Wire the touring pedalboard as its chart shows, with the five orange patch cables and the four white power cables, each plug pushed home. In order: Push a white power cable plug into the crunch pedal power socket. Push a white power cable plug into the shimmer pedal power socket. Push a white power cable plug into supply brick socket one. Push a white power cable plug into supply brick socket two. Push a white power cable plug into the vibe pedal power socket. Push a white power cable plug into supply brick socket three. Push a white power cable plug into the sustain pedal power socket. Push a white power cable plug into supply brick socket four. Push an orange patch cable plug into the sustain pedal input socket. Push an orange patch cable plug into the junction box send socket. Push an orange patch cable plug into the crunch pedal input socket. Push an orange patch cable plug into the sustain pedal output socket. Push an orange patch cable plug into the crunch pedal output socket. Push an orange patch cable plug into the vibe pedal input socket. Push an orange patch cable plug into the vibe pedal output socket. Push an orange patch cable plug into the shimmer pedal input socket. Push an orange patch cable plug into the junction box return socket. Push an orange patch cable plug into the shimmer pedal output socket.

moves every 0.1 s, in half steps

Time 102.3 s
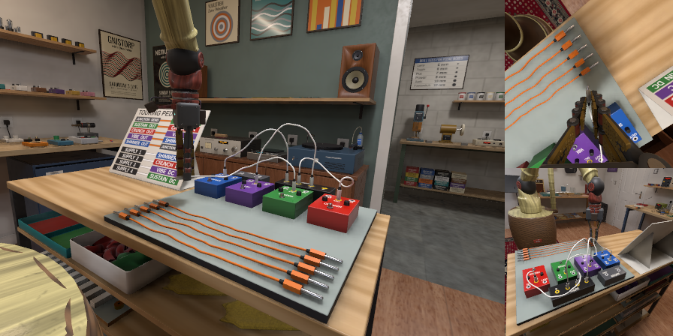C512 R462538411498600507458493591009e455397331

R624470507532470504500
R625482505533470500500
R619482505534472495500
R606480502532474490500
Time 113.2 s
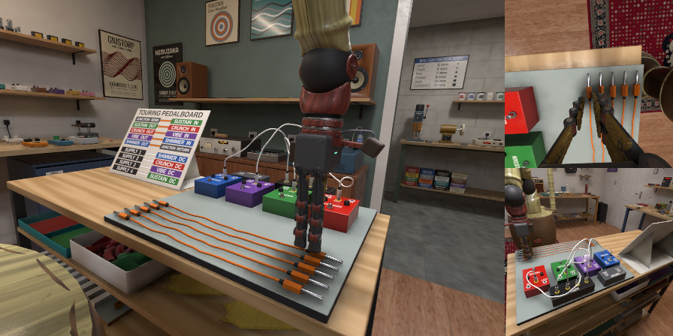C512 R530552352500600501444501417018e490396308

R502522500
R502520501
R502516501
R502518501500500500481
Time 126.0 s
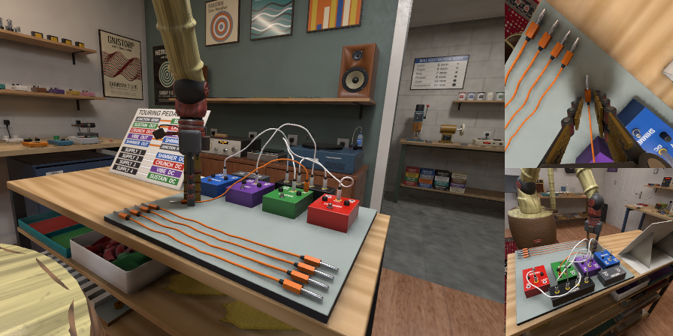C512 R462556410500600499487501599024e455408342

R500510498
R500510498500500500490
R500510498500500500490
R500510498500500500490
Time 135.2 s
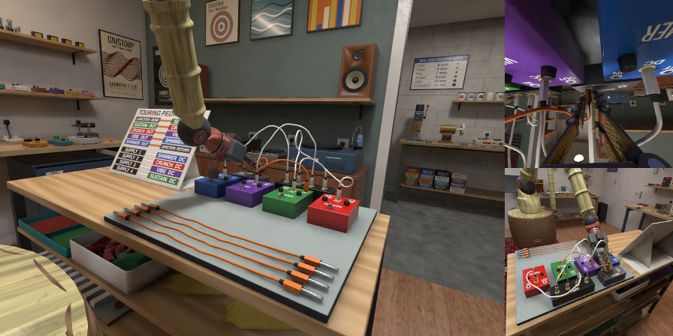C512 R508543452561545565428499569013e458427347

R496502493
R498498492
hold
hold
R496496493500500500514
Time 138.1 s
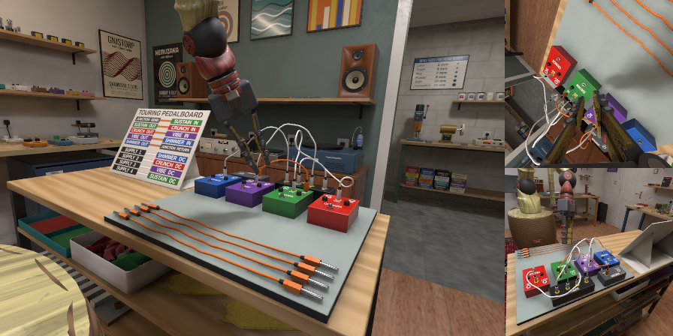C512 R508527394540589524412544485019e461386313

R526530417466460513500
R526530415467460515500
R526528415470460518500
R526530417474458521500
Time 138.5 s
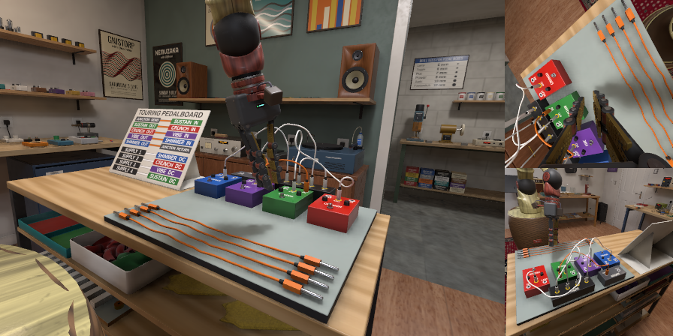C512 R514533377525596512418527450019e469385310

R525536413477454522500
R526540415481454523500
R523542420487458522500
R520542427490466517500
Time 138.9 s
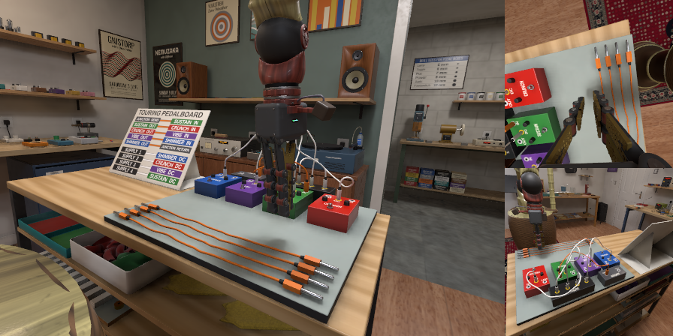C512 R519541360506600503435506424019e479387308

R518540440495478512500
R513532455497490505500
R508520473498496500500
R502512485
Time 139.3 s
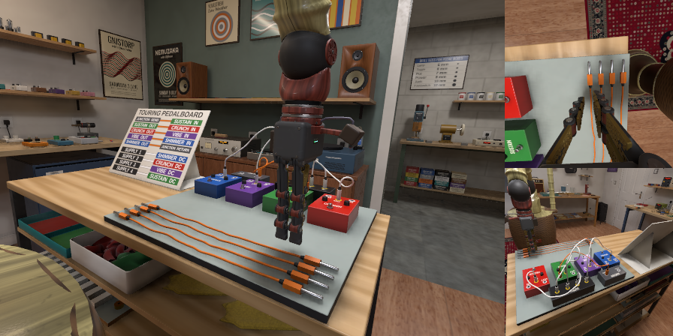C512 R522547351500600501443501418019e486390307

R502506491
hold
hold
R500502498
hold
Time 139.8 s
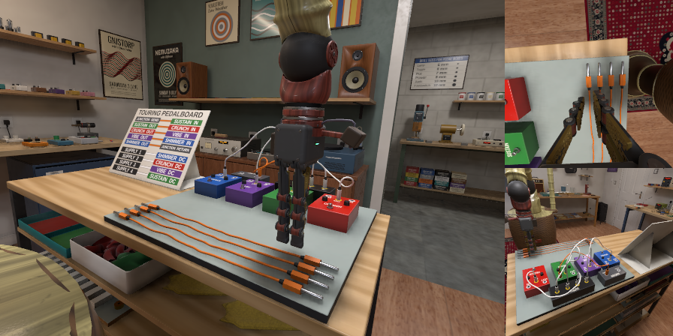C512 R522548350500600501444501417019e486390308

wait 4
R500502500
hold
hold
hold
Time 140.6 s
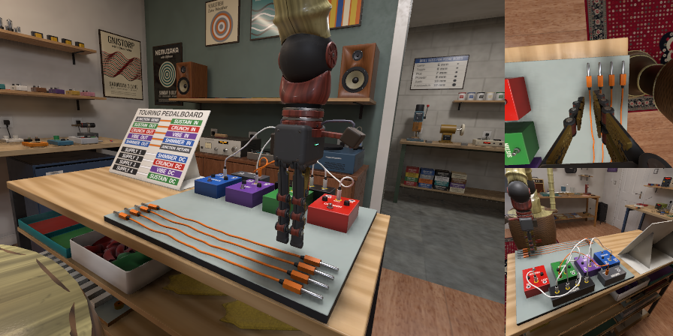C512 R522548350500600501444501417019e486391308

R508504490
R517508485
R523516484
R521520486
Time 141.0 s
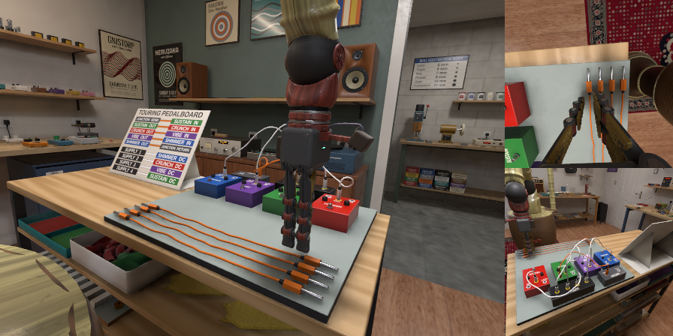C512 R525550348500600501444501417019e489392308

R514520490
R507518494
R501518498
R500516502
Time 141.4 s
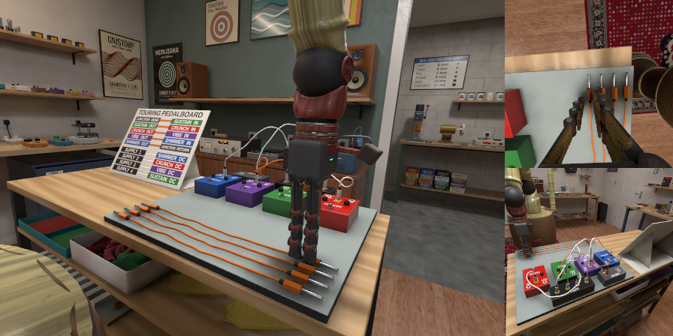C512 R527553347500600501444500417019e492394309

R501514504
R503516503
R503516503502500500481
hold
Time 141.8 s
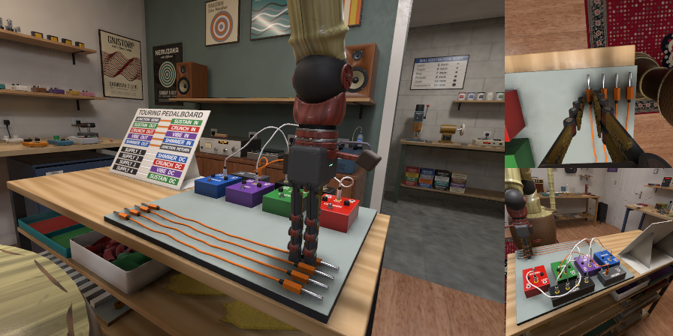C512 R528556347500600500444500417019e493396311

hold
hold
hold
hold
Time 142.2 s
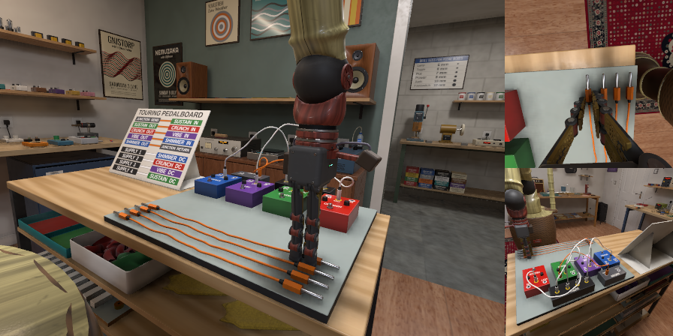C512 R528556348500600501444500417015e493396311

hold
hold
hold
hold
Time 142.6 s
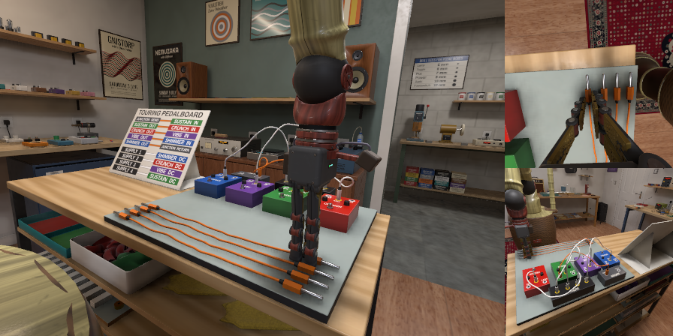C512 R528556348500600501443501418012e493396311

R500486498
R500464498
R503438503502502501500
R508426515508508500500
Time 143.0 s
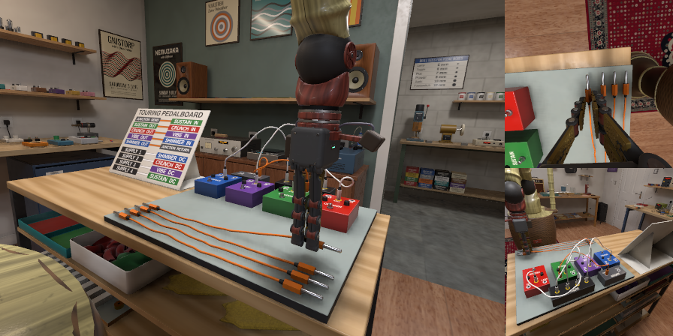C512 R528549348500600502443501418012e489391306

R525430539519522501500
R538446560530534505500
R550462574537540507500
R553472577539540508500
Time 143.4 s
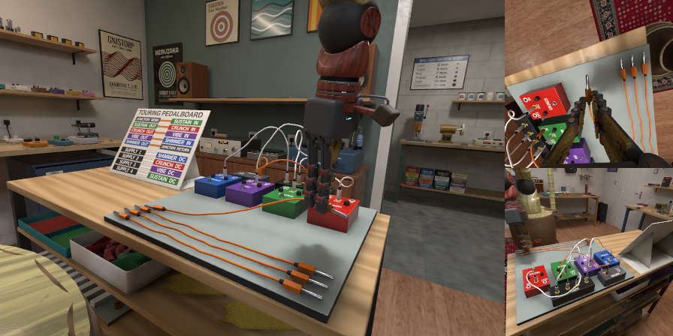C512 R535536360500598520427514434012e488387300

R554474575540540510500
R557474570540540510500
R559474568540540512500
R559476568543540514500
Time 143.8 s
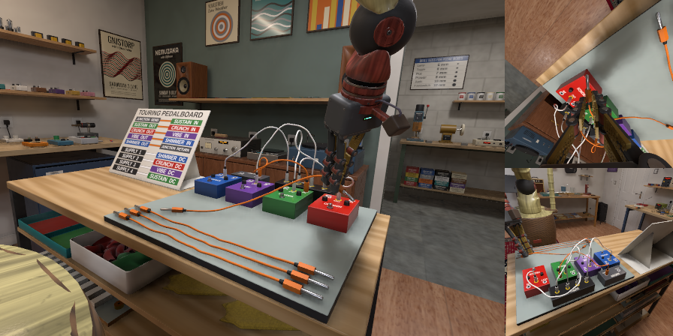C512 R548530377502587549408521467012e493390299

R557476568543538516500
R554478565542536518500
R553482563542534520500
R551488563544532520500
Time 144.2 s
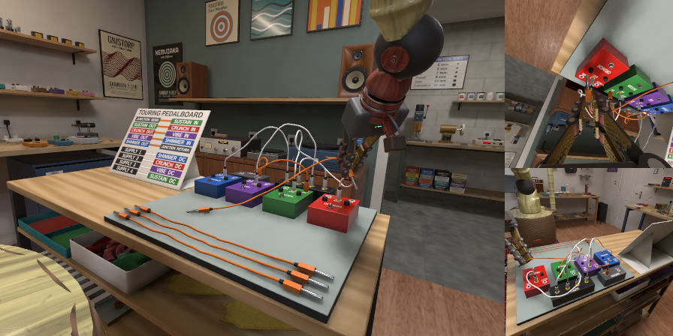C512 R560526391507570572401512497012e500396301

R545500561542530520500
R535512555536526520500
R521528542524518512500
R509536527514508505500
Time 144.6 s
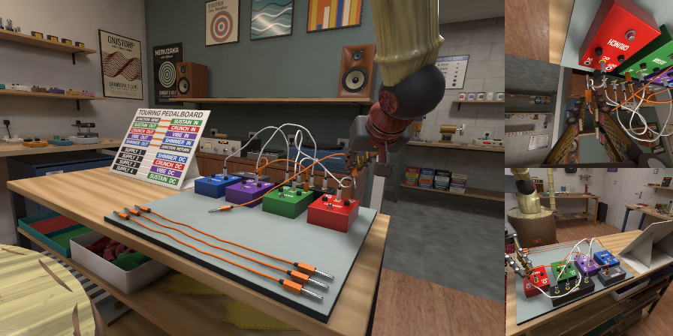C512 R566530402511554583401500514012e508406306

R501532512
R499522502
R498512499
R498506499
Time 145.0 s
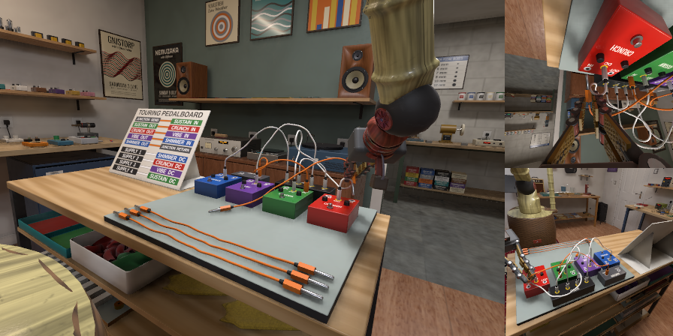C512 R567534403512553584401499514012e511411309

hold
hold
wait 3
R496500499
hold
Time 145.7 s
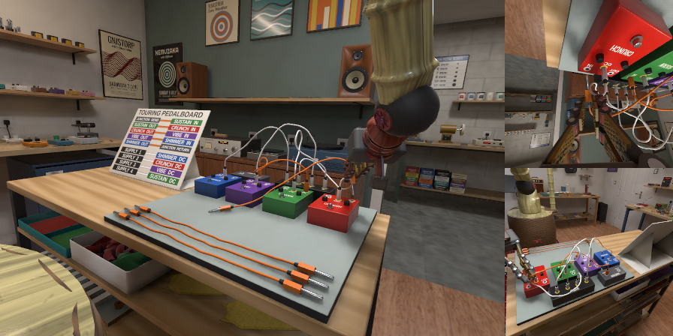C512 R567534403512553584401499514012e511411309

hold
hold
R496506501
R495512503
R494514501
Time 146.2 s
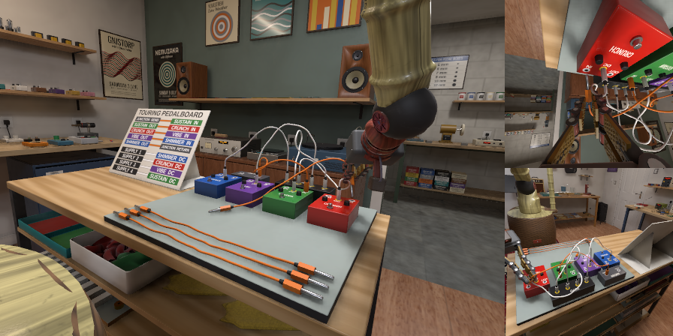C512 R566535403512553584401499514012e511411310

R496514499
R496514499
R496514499
R496514499
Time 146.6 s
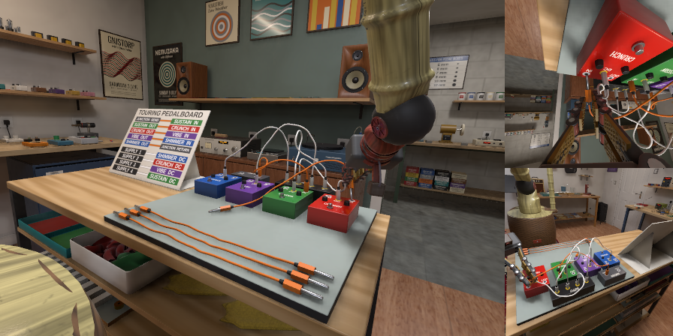C512 R566537403512553584401499514012e512413310

R495512497
R496512491
R494510483
R492506477
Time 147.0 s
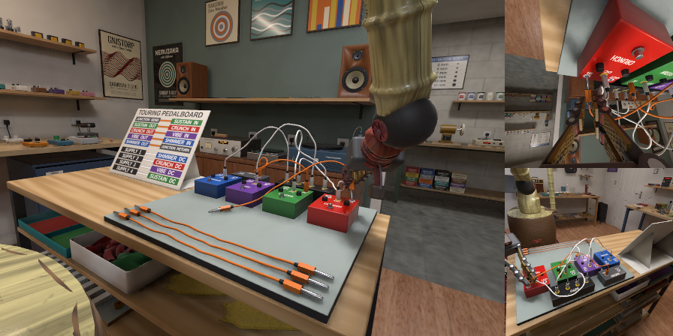C512 R566538402512552585401500514012e512413310

R490506470
R490508468
R491508471
R493508479
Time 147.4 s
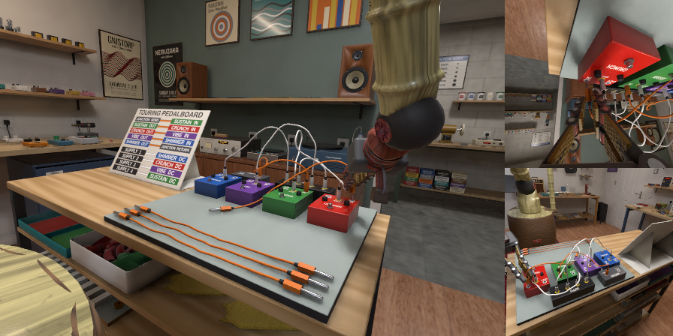C512 R565538397512552585401500514013e512412307

R495506489
R497508497
R497508503
R497508503
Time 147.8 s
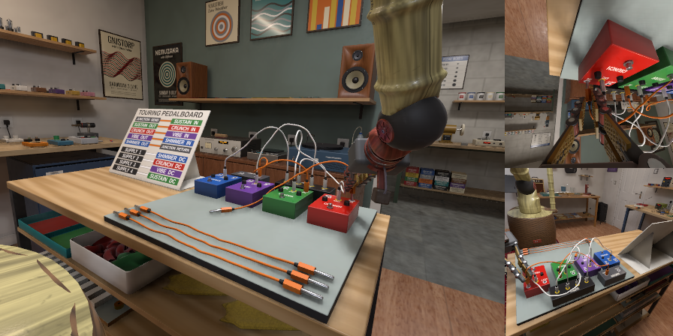C512 R565538396512552584401499514013e513412307

hold
hold
R496516499
R496526499
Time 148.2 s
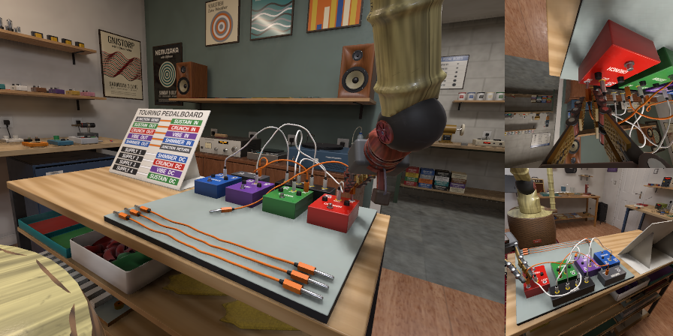C512 R565539396512552584401500514013e513412307

R495532497
R495532497
R493536498
R493538498
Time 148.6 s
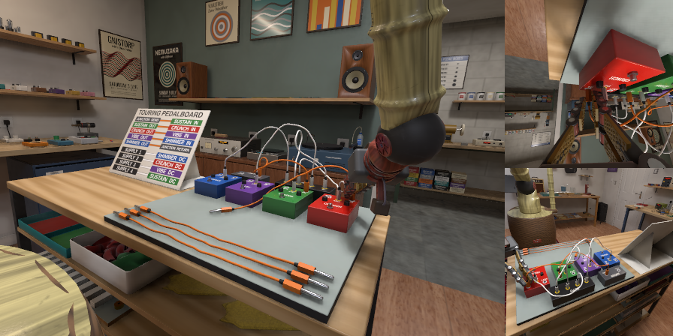C512 R566543396512551585401499514013e515416309

R493528498
hold
R491514498
R491506496
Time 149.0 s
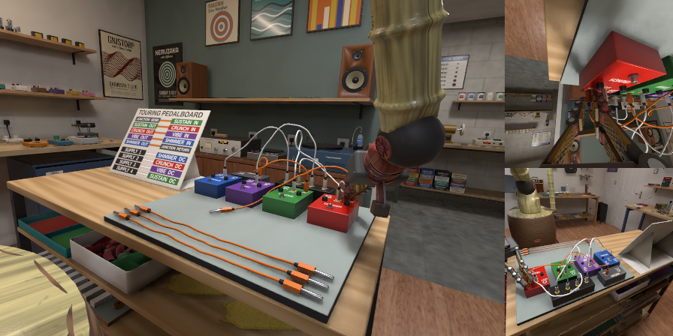C512 R566543396512551585401499514012e515417309

R491500496
R491496496
hold
R491496496500500500500
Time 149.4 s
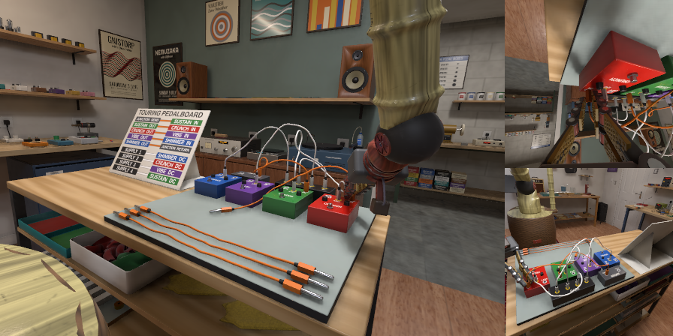C512 R566543396512553584401499515012e514415308

hold
hold
R493496498500498500515
R493496498500498500506
hold
